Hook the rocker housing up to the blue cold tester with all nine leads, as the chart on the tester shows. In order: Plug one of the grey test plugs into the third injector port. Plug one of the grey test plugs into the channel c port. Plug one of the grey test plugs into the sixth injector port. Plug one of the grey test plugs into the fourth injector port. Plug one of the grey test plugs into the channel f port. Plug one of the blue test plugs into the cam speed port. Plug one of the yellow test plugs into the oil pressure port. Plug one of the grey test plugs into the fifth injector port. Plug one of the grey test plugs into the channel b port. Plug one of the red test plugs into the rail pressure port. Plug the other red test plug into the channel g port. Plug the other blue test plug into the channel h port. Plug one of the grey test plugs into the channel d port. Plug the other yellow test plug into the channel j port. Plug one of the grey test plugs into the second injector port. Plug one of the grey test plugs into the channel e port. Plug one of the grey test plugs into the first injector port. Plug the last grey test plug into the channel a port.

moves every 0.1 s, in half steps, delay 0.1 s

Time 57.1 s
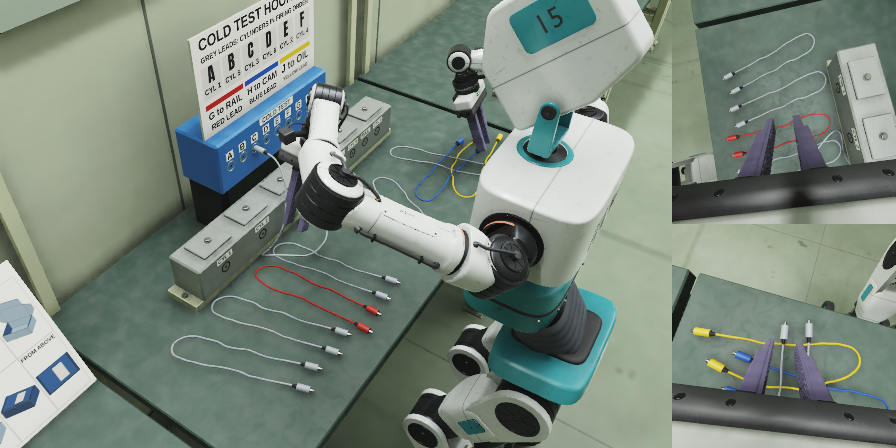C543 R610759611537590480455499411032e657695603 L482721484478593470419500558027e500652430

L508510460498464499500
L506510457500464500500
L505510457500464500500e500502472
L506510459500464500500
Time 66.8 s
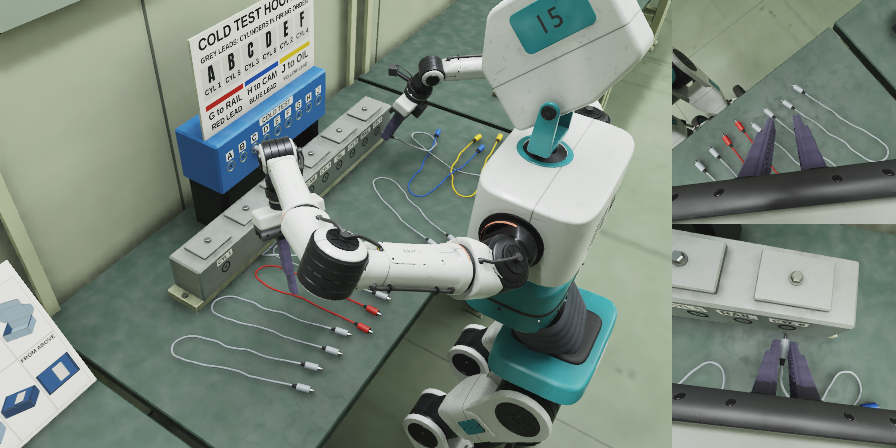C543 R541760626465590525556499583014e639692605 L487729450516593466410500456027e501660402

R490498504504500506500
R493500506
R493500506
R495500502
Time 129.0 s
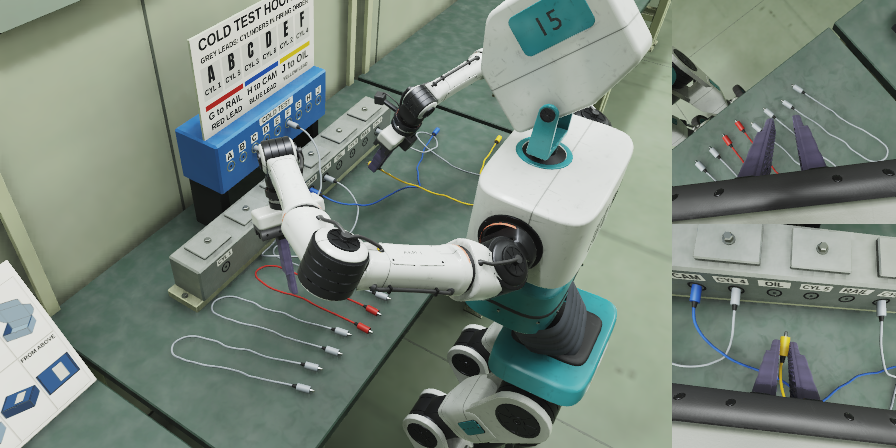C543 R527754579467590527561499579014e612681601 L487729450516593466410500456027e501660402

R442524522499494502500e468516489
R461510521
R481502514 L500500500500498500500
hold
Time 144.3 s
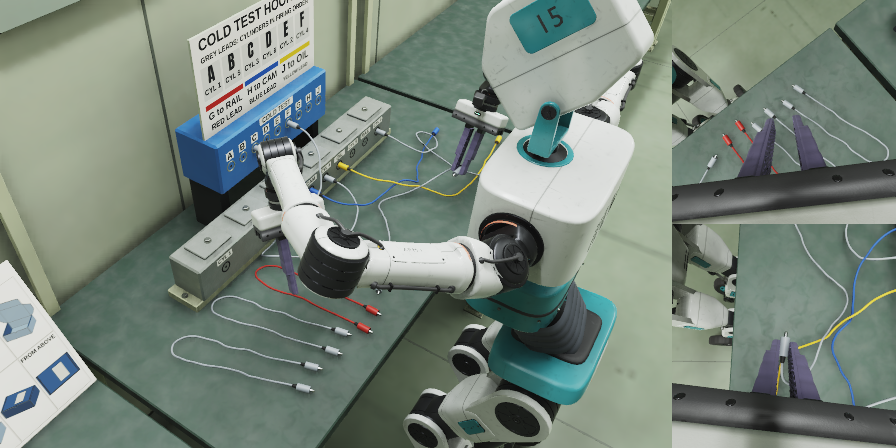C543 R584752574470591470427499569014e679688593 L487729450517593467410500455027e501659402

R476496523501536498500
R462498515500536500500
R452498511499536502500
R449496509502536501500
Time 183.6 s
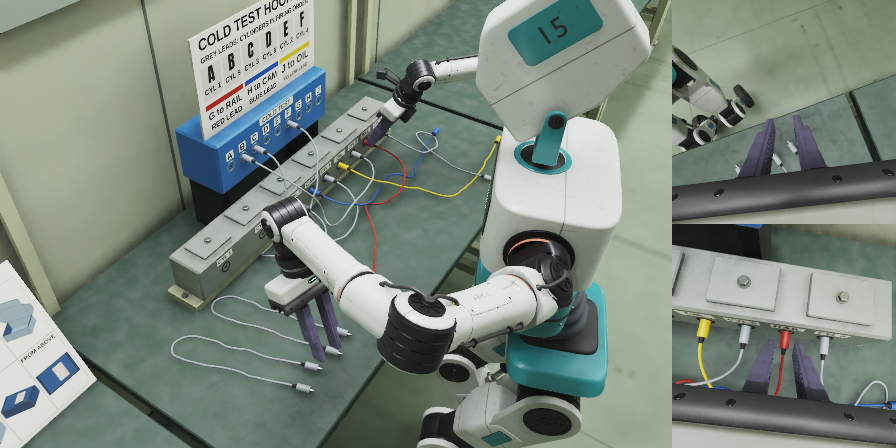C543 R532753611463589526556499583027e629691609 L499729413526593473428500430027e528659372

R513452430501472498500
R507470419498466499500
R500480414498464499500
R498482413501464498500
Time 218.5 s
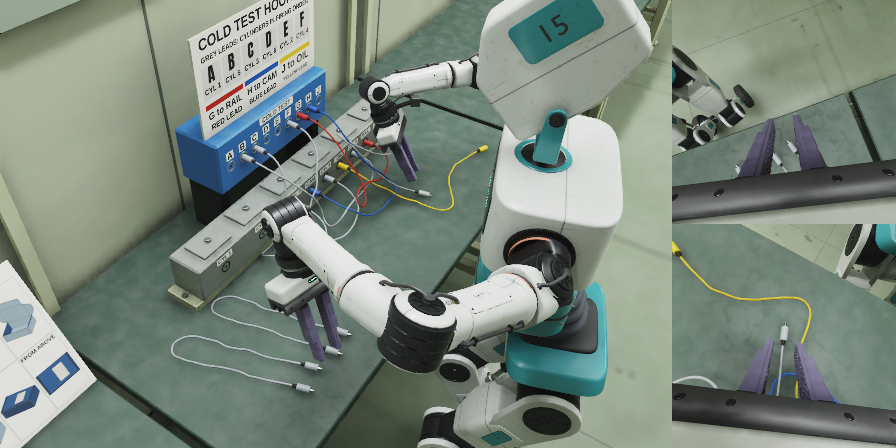C543 R557760578544589489477499403032e599697607 L499729413526593473428500430027e527659372

R500500500
R500502500499500502490
R507512499500500504500
R514522497501500507500
R519532495503500510500
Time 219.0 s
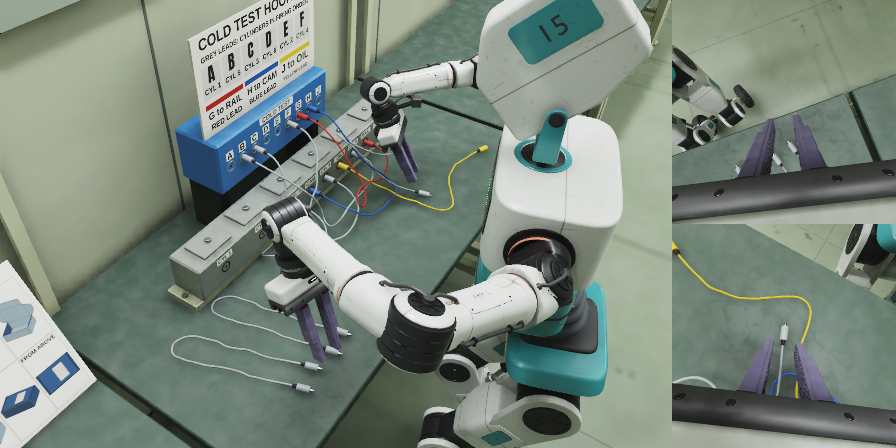C543 R557761578543590489477499403032e600697607 L499729413526593473428500430027e527659371

R525540493503502510500
R524546495501502507500
R521546496500500506500
R514536497500500504500
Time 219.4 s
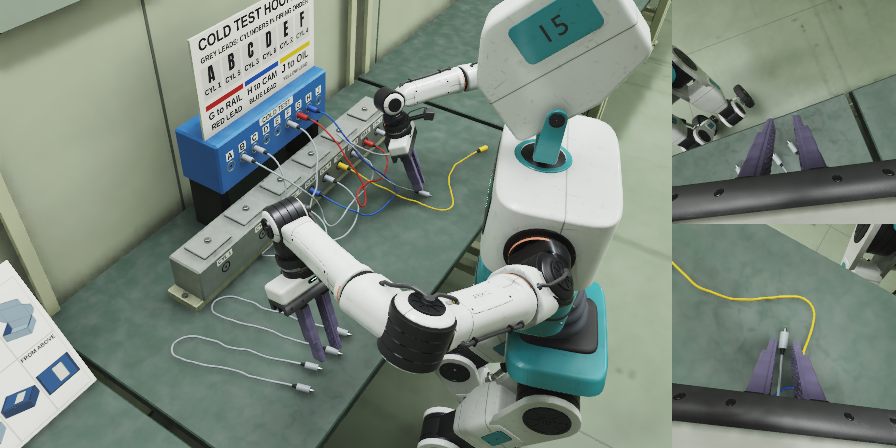C543 R562769577537592490476499403022e607698609 L499729413526593473428500430027e527659371

R510522497
hold
R500502500
hold
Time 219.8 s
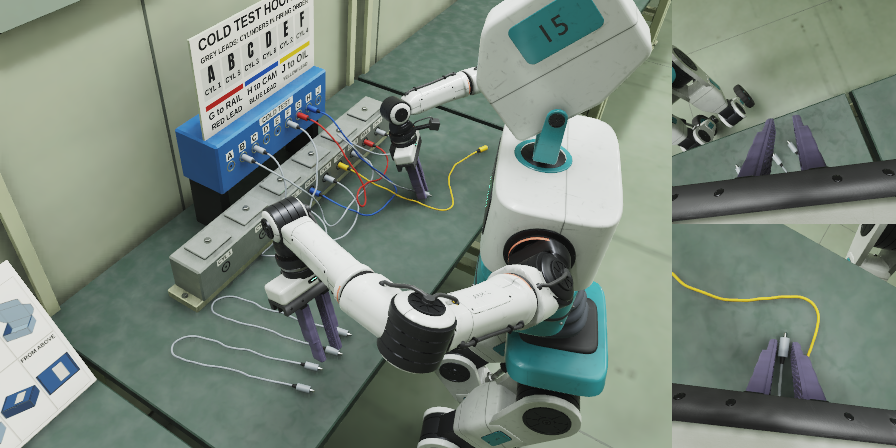C543 R564775576536593490476499403022e610699609 L499729413526593473428500430027e527659371

R500500500
R500500500500500500478
hold
hold
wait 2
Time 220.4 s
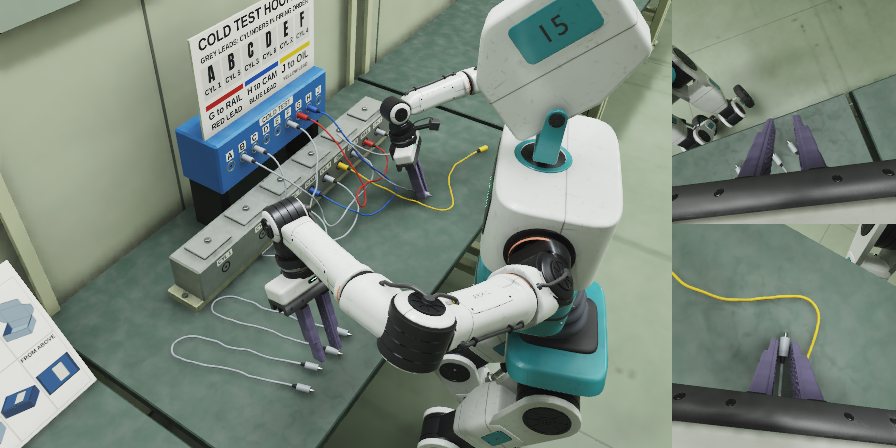C543 R564775576535593490476499403014e610699609 L499729413526593473428500430027e527659371

hold
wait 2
R501476498499502497500
R500450496499506497500
R496428494500512496500
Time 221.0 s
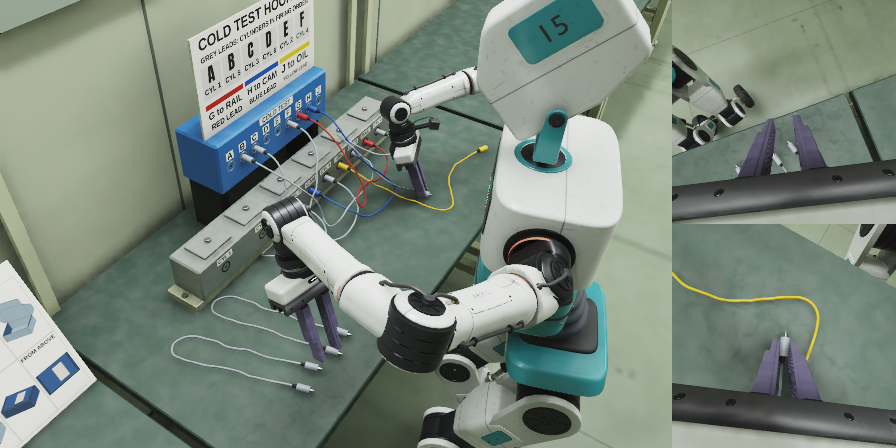C543 R564773576536593490476499403014e610699609 L499729413526593473428500430027e527659371

R492418493499516493500
R484428491496524494500
R480444490496532494500
R480460490497534497500
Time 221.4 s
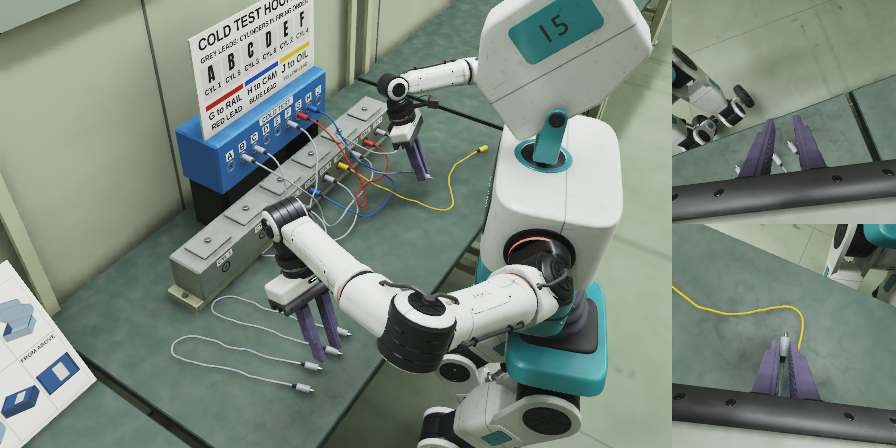C543 R562755574537591482460498408014e608695609 L499729413526593473428500430027e527659371

R480472490498534499500
R480476490498536499500e504488501
R479476489498536499500
R478476491498536499500
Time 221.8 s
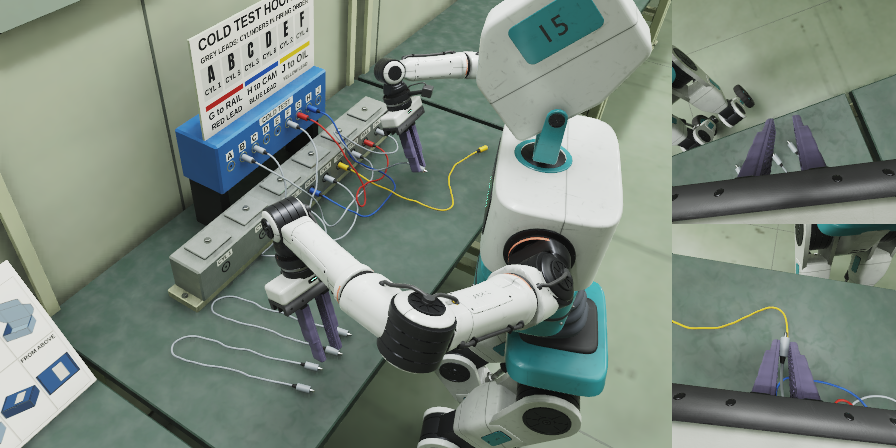C543 R558749572533590473440498420014e608694609 L499729413526593473428500430027e527659371

R477476493498536499500
R477474493498536499500
R477474493498536499500
R477476493498536499500
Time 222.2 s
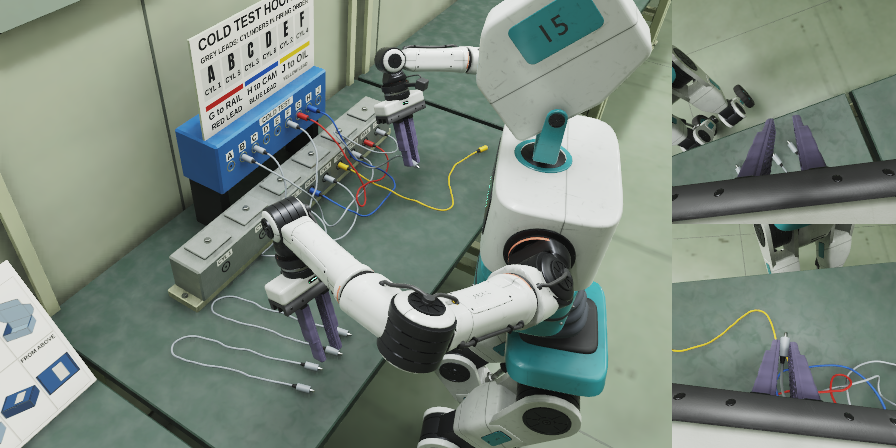C543 R553744570525590463420497440014e609692609 L499729413526593473428500430027e527659371

R477478493498536499500
R477476493498536499500
R477476493498536499500
R477476493498534499500
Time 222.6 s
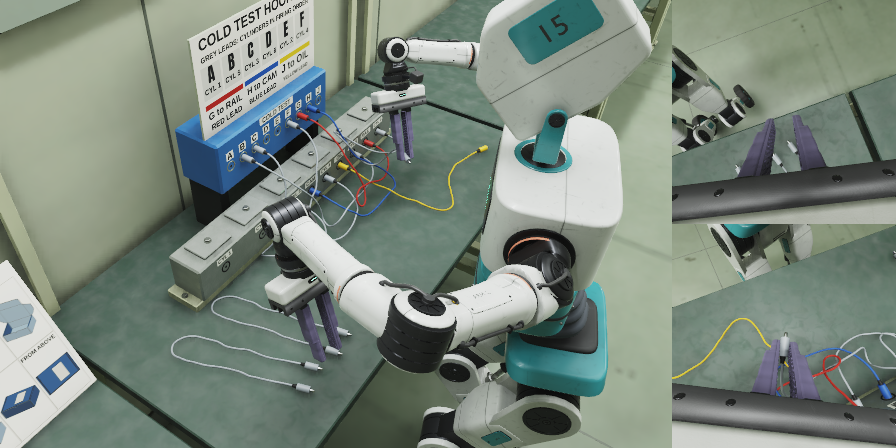C543 R547739569514589457407497464014e611691610 L499729413526593473428500430027e527659371

R477474493498534499500
R477474493498536499500
R476476495498536499500
R478476495498536499500
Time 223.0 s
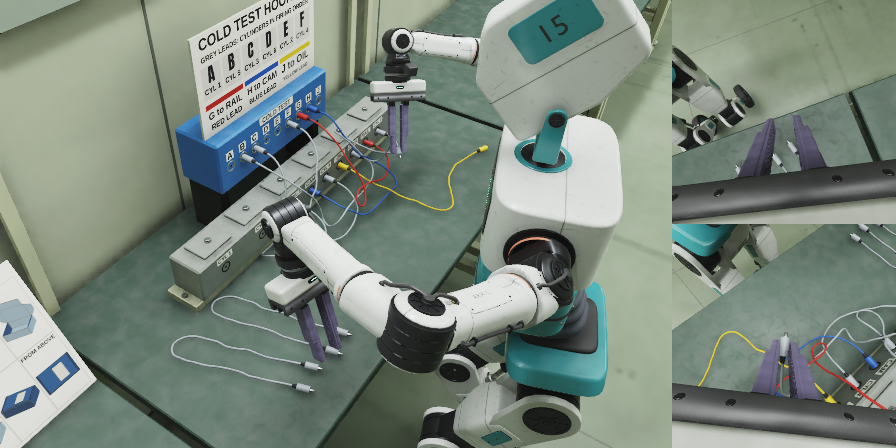C543 R542733567502588453400498491014e613690610 L499729413526593473428500430027e527659371

R476478495498536499500
R473482493498536499500
R471486492498534499500
R470488490500534500500e502490501 Le500502500
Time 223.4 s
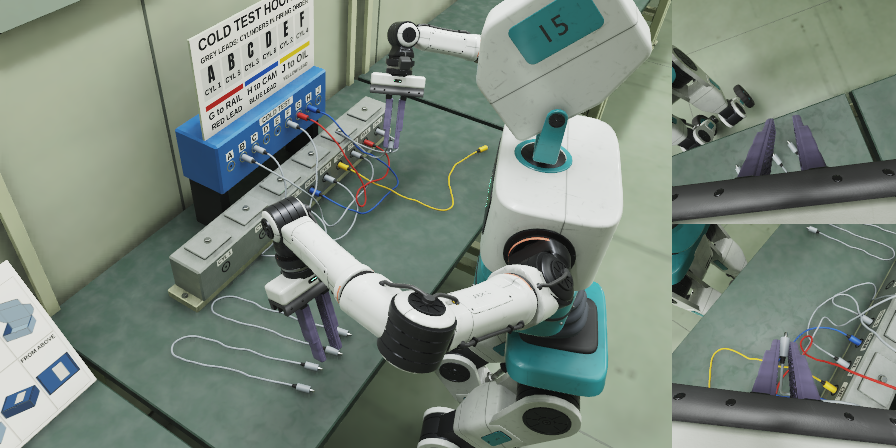C543 R537728566490588453402499519014e614689610 L499729413526593473428500430027e527659371

R468490489500536500500
R468490489499536502500
R468492489499536502500
R467492491500536500500
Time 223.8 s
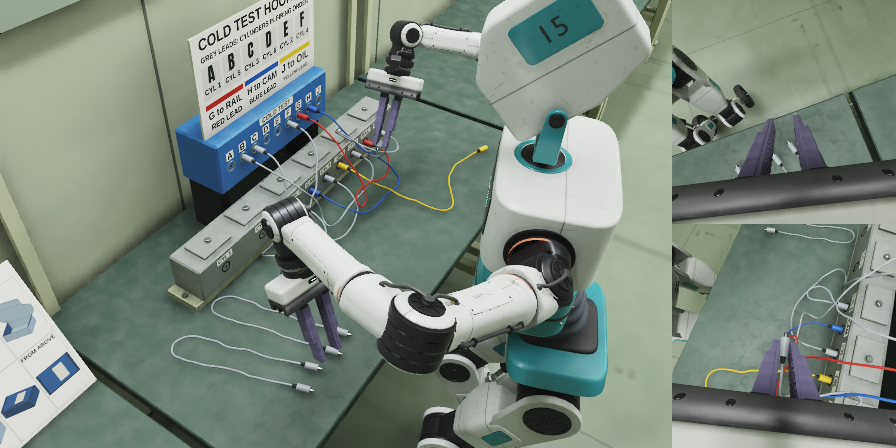C543 R530726564478588458410499545014e614688610 L499729413526593473428500430027e527659371

R464492492500536500500
R465492490500536500500
R467492491500536500500
R469492492500536500500
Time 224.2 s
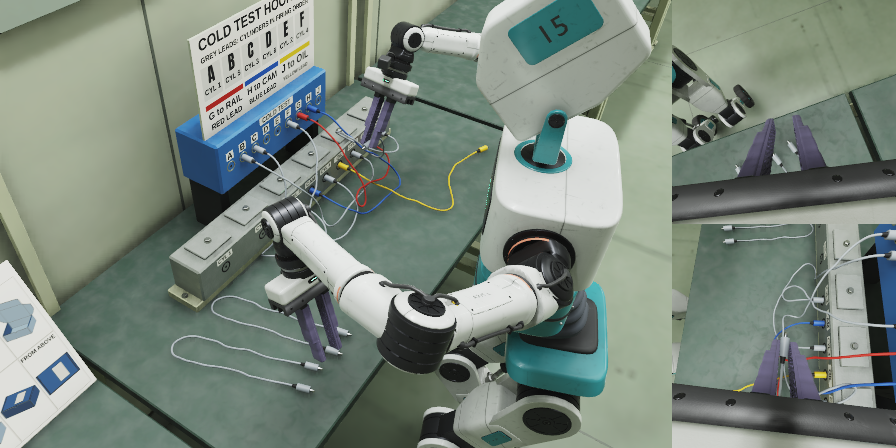C543 R521724562466588467429499570014e610687610 L499729413526593473428500430027e527659371

R468490494500536500500
R468490494500536500500
R469490492500534500500
R471492492499536502500e473486493
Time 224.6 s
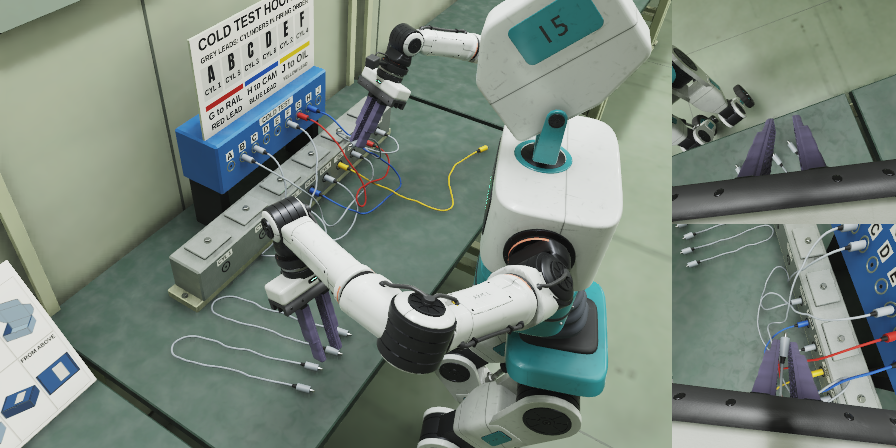C543 R515722561459588476448499585014e606686609 L499729413526593473428500430027e527659371

R470492494499536502500
R470490494500536500500
R471492492500536500500
R471492492500536500500
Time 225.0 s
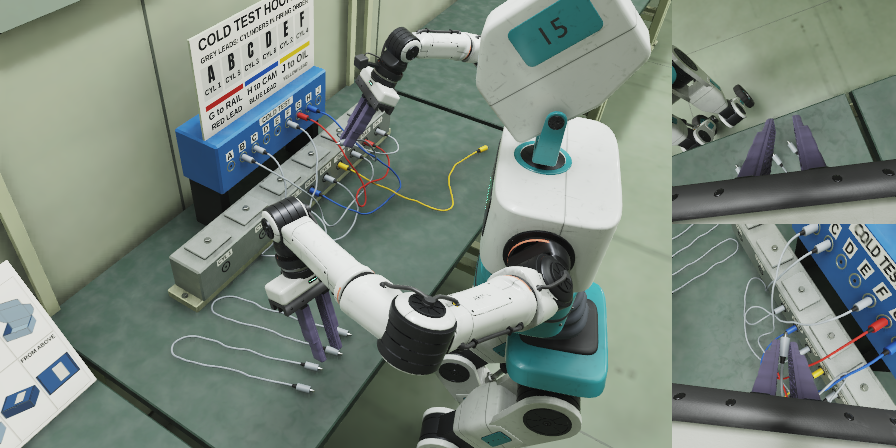C543 R508720559454588488473499596014e599684607 L499729413526593473428500430027e528660372

R470490494500536500500
R470490494500536500500
R473494493500536500500
R473494493502536501500
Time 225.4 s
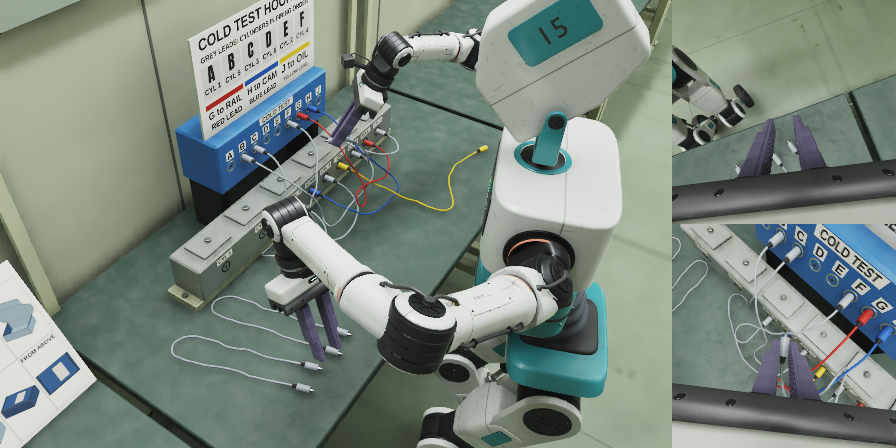C543 R502718558452588501500499600014e589681604 L499729413526593473428500430027e528660372

R473492493502534501500
R479492494500526500500
R487494495500518500500
hold
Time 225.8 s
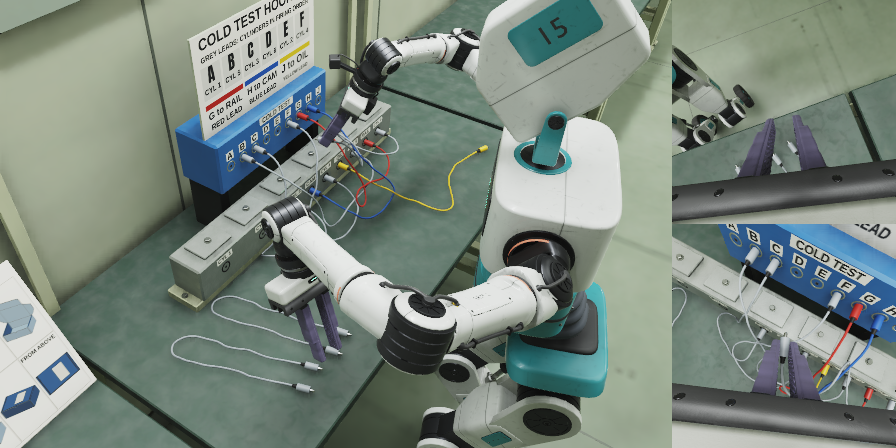C543 R496717557454588513525499597014e579678599 L499729413526593473428500430027e528660372

hold
hold
R500500500
R496500500498502499500
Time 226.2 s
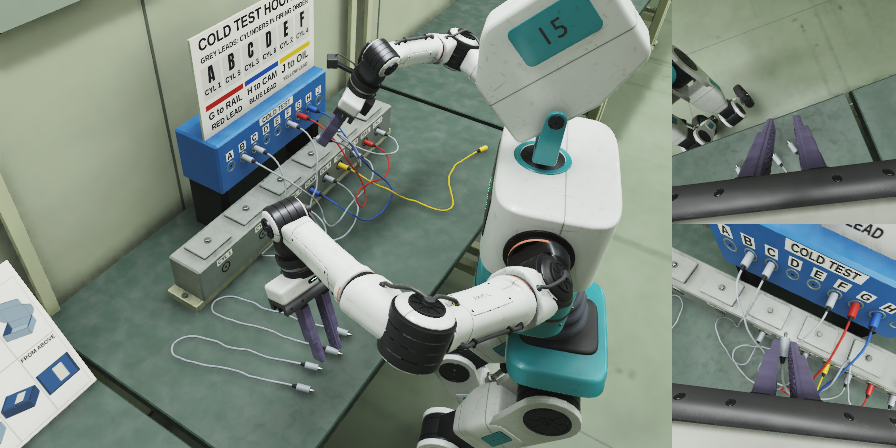C543 R495716556454588515528498596014e577678598 L499729413526593473428500430027e528660372

R478506502498510499500
R459512501500518500500e465492475
R439516501502526501500
R424516502502532501500
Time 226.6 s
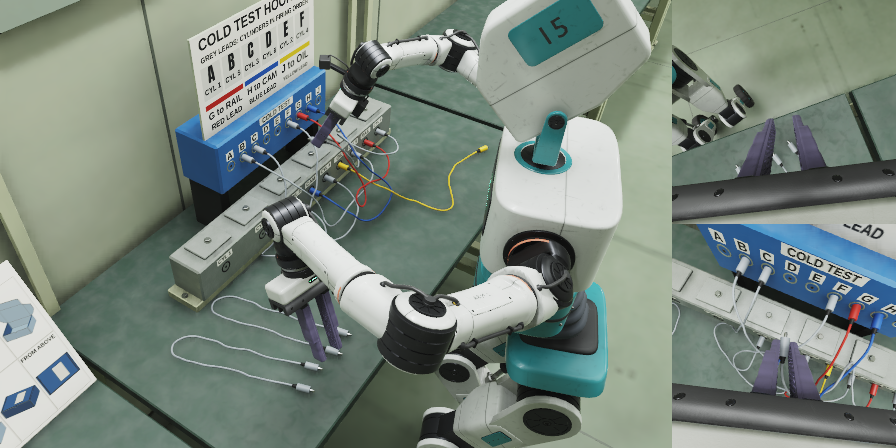C543 R491718557456588517535499594014e573677595 L499729413526593473428500430027e528659372

R419520508500532500500
R420520517499526502500
R440516521
R462510519501504503500
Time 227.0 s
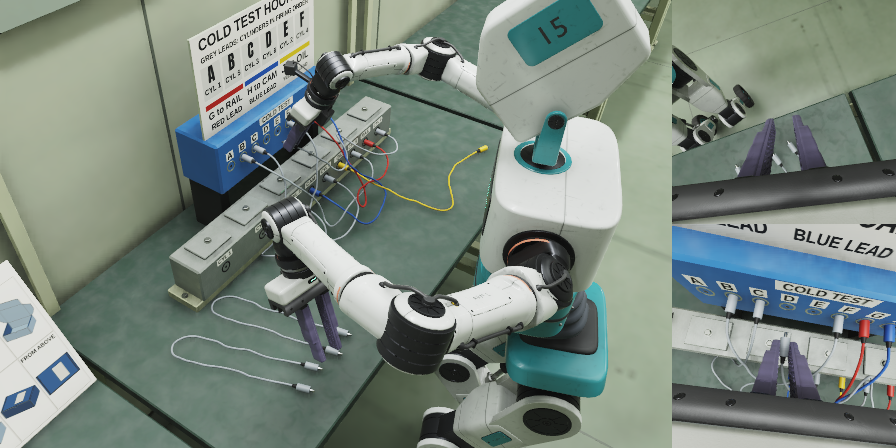C543 R474722559462589527555499583014e560677583 L499729413526593473428500430027e528659371

R482504512
hold
R499500502
hold
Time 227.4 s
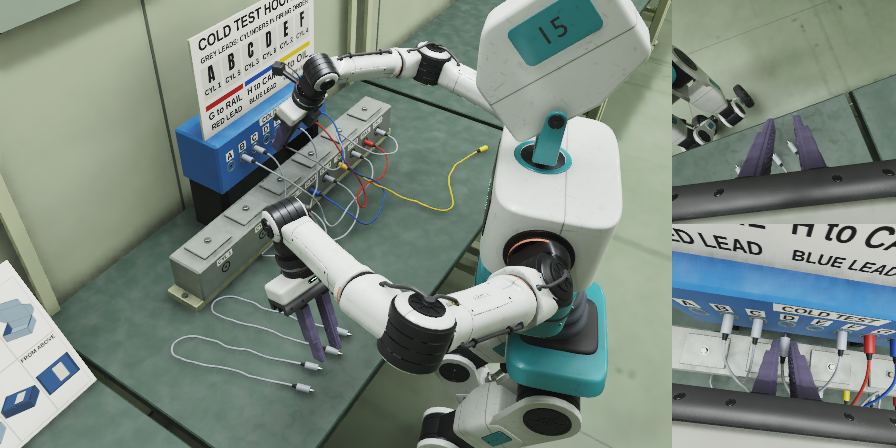C543 R469723561462588528557499582014e558678581 L499729413526593473428500430027e528659371

hold
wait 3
R494498504
R489498506
R489500506
